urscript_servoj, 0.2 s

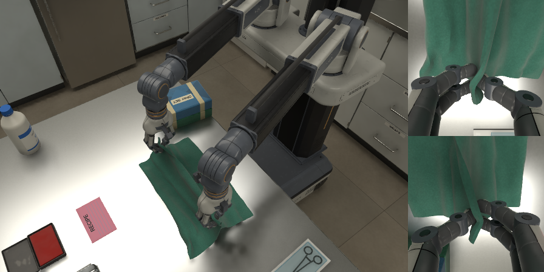R joints -23 93 274 0 -90 23, 699 102 950, 3 2 -100, 100 0 3, 0, tips 0 -6 144, 12 7 146, -12 6 145. L joints 19 93 270 0 -92 -19, 705 401 952, 1 1 -100, -100 0 -1, 0, tips 0 6 143, 12 -7 145, -12 -7 145. Torso joints 655. Camera 963 734 1810, -36 -53 -77, -82 57 0
servoj([-0.3952, 1.6148, 0.274, 0.0044, -1.5779, 0.3986]) # right
rq_move(255) # right
set_thumb([0.000, -0.006, 0.144]) # right
set_index([0.012, 0.007, 0.146]) # right
set_middle([-0.012, 0.006, 0.145]) # right
servoj([0.3383, 1.6186, 0.270, -0.0008, -1.6035, -0.3347]) # left
rq_move(255) # left
set_thumb([0.000, 0.006, 0.143]) # left
set_index([0.012, -0.007, 0.145]) # left
set_middle([-0.012, -0.007, 0.145]) # left
set_torso([0.655])

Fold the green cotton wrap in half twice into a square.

servoj([-0.3964, 1.6416, 0.273, 0.0044, -1.6047, 0.3998]) # right
set_thumb([0.000, 0.002, 0.139]) # right
set_index([0.012, -0.001, 0.142]) # right
set_middle([-0.012, 0.000, 0.143]) # right
servoj([0.3402, 1.6452, 0.271, -0.0007, -1.6302, -0.3366]) # left
rq_move(254) # left
set_thumb([0.000, -0.001, 0.140]) # left
set_index([0.012, -0.002, 0.143]) # left
set_middle([-0.012, -0.001, 0.142]) # left
